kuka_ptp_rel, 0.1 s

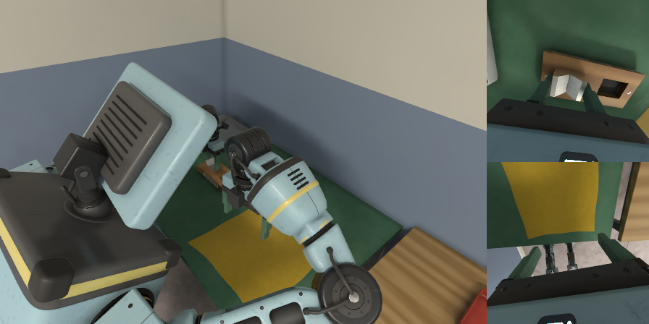R joints 134 39 -64 115 -65 115 -95, 399 -169 219, 0 0 -100, 0 -100 0, 110. L joints 125 31 -89 66 92 -91 27, 652 238 46, 3 -3 -100, -15 -99 3, 55. Torso joints 333. Base. Camera 29 -492 749, 60 54 -59, 69 -73 2

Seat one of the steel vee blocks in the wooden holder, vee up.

R: PTP_REL {A1 0.00, A2 -0.07, A3 -0.03, A4 -0.06, A5 -0.03, A6 0.00, A7 0.00}
L: PTP_REL {A1 -0.18, A2 -0.30, A3 0.00, A4 -0.62, A5 0.06, A6 -0.08, A7 -0.20}
L: GRIP(44.7)
